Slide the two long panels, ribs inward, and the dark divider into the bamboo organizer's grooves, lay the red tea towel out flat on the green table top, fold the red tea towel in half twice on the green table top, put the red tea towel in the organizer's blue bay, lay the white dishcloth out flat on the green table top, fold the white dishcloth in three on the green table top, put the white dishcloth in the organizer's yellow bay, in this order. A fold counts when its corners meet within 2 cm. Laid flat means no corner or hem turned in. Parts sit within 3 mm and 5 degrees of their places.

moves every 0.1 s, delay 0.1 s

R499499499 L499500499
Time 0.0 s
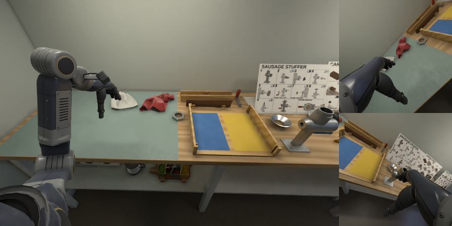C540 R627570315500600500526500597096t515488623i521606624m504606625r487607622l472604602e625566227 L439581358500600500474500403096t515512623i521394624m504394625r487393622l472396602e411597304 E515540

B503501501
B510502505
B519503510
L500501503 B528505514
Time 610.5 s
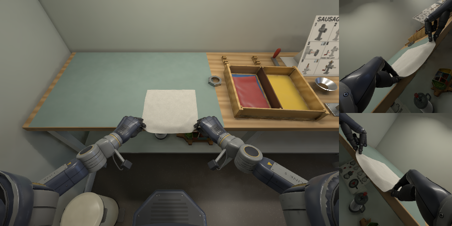C555 R527635326469581549456442568000t514540626i516552626m506545563r490543556l478542551e611595231 L468635326532581549456559432000t513456625i517449625m506456568r490460560l479460554e385598229 E500555

R500495502498502499500 L501495501498498501500m500500497l500499498
R499492504497503498500 L501492503496496502500m500500497r500499498l500500498e491493519
R499489505495505497500 L501490505495494503500m500500497r500499498l500499498
R499489505494506497500 L502489505495494503500
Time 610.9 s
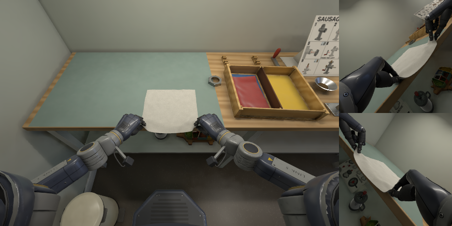C555 R527632328473584546458446573000t514540626i517552626m506545563r490543556l478542551e616588242 L468632328527584547458554427000t512456625i517449625m506456565r490459557l479460552e382595236 E500555

R499489506494506497500 L501488505494494503500m500499498r499499499l500499499
R499490506493506499500 L500489506493494501500r499499499
R499492506492505502500e503481527 L500491507492495498500m500499499
R500493506491505505500 L500493507491495495500r500499499e495486524
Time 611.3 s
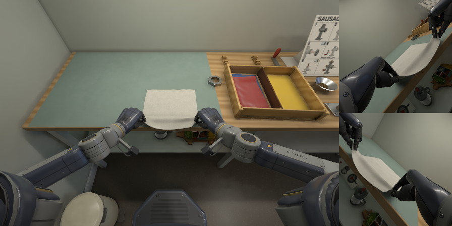C555 R527628331477589538464456582000t514540626i517552626m506545563r490543556l478542551e618580256 L468628330523589539464545418000t512455625i517449625m506455563r490458556l478459551e380592248 E500555

R501493506491505507500 L499494507490495494500
R501494506491504507500 L499495506490496493500
R501494506491504507500 L500495506491496493500
R501494507490505507500 L499494507491495493500
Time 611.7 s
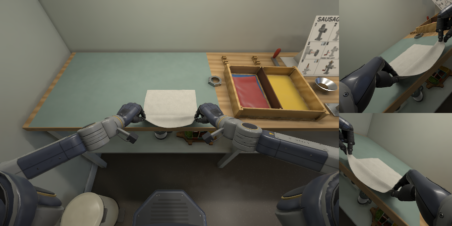C555 R527626333470591527475465590000t513540626i517552626m506545563r490543556l478542551e619573262 L468626333530592527474535410000t512455625i517449625m506455563r490457556l478458551e378585256 E500555

R500495507490505507500 L499494507490495493500
R500496508491505506500 L499495507490495494500
R501496508491505505500e498477517 L500496508490495494500
R502496509490506504500 L500497510490494495500
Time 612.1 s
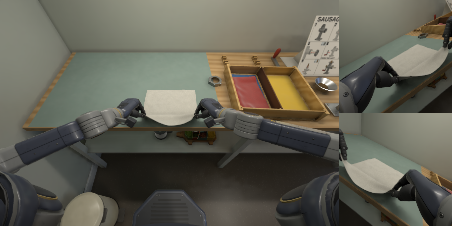C555 R527624337463591516485477596000t513540626i517551626m506545563r490543556l478542551e619564269 L468624336537591515484523404000t512455625i517449625m506455563r490457556l478458551e377580263 E500555

R502497511489506504500 L500497511490493497500
R501497512489507503500 L500497511490493498500
R501497511490507502500 L500497511490493498500
R501498511490506502500 L499498511490494498500
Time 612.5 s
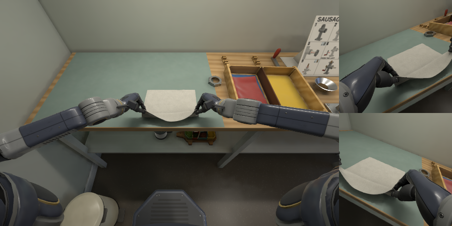C555 R528623341459591505495493600000t513540626i517551626m506545563r490543556l478542551e615553277 L469623341540591505495507400000t513455625i517449625m506455563r490457556l478458551e379575271 E500555

R501500511489505502500 L499500511489495498500
R501502512489503500500 L499502512489497499500
R501503514489501499500 L500503512489499500500e508483523
R500503515489500499500e476470523 L500503512489500501500
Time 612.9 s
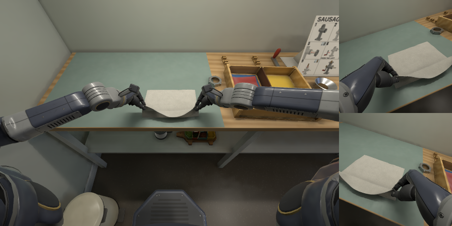C555 R528624347459591491500510600000t513540625i517551626m506545563r490543556l478542551e608540286 L468623346542590491500490400000t512455625i517449625m506455563r490457556l478458551e381569280 E500555

R499502515489500500500 L500503512489500501500
R499503514488500500500 L500504511489500501500
R500505512488500499500 L501505510488500501500
R499505509490500499500 L501505510490500501500
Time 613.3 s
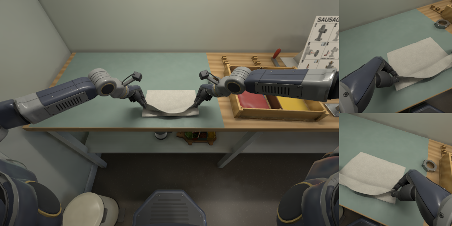C555 R528626353460588474500529596000t512541625i517551626m506545563r490543556l478542551e602539293 L469626351541587473500471404000t512455624i517449626m506455563r490457556l478458551e387566288 E500555

R499506507491500499500 L501506508491500502500
R499506507491499498500 L500506507491501502500
R500506507491499498500 L500505507491501501500
R500507507491500499500 L500506507491500501500
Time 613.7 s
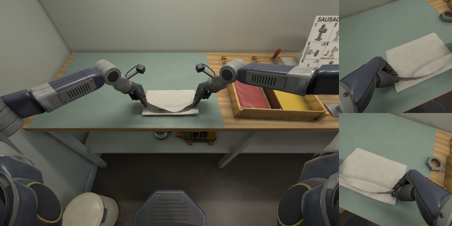C555 R528629356462584463500541591000t512541625i517551626m506545563r490543556l478542551e598545298 L469629354538584462499459409000t512455624i517449626m506455563r490457556l478458551e392566294 E500555

R500507506491500499500 L501507506492500502500
R500506504493500499500 L501506504493500501500
R500505503495500499500 L500505503494500500500
R500504501496500500500 L500503501496500500500
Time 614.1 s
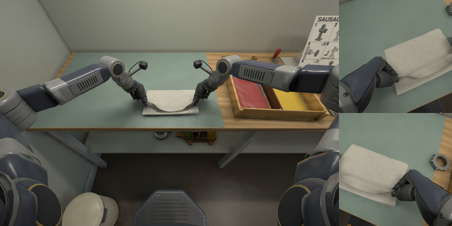C555 R528632358462580453501551586000t512541625i517551626m506545563r490543556l478542551e594550301 L469631356537580453500449414000t512455624i517449626m506455563r490457556l478458551e397568298 E500555

R500502501497500500500 L500501500498500500500
R500500500
L500500499
L500500499
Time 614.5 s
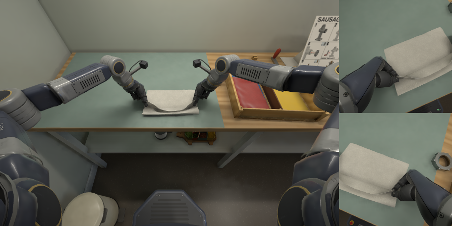C555 R528633358462579451500553585000t512541625i517551626m506545563r490543556l478542551e593551302 L469632357538579451500448415000t512455624i517449626m506455563r490457556l478458551e398568299 E500555

hold
L500499499499500500500
R501499499499500500500e496499503 L500499499498500500500
R501500499497500500500 L500500500497500500500
R501500500495500500500 L499500500495500500500
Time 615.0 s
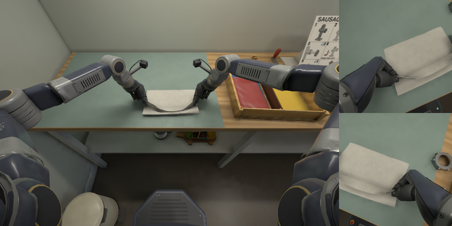C555 R528632358462578449500555584000t512541625i517551626m506545563r490543556l478542551e592551303 L469632357538578449500445416000t512455624i517449626m506455563r490457556l478458551e399568300 E500555

R500500501493500500500 L499500500493500501500
R501500500491500500500 L499500500492500501500
R501500500491500500500 L500499500491500500500
R501499500491500500500 L499499500491500500500
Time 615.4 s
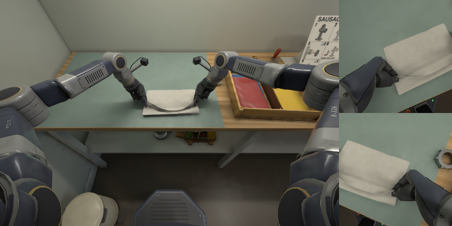C555 R528632359462571440500565576000t512541625i517551626m506545563r490543556l478542551e588554305 L468632357537571440500436424000t512455624i517449626m506455563r490457556l478458551e404568303 E500555

R501499499491500500500 L499499500491500500500
R501500499491500500500 L499500499491500500500
R500500500492500500500 L500500499492500500500e516498510
R500499499494499500500 L500499499494501500500
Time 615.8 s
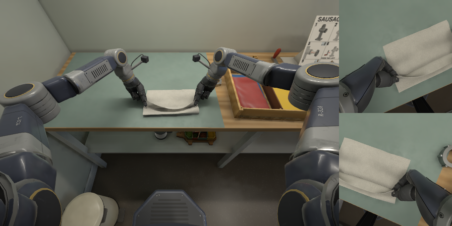C555 R529632358462561430500575566000t512541625i517551626m506545563r490543556l478542551e582557308 L468631357537562431500425434000t512454624i517449626m506455563r490457556l478458551e409568306 E500555

R500499498497500500500 L499498499496500500500
R500499498499500500500 L500499498498500500500
hold
hold
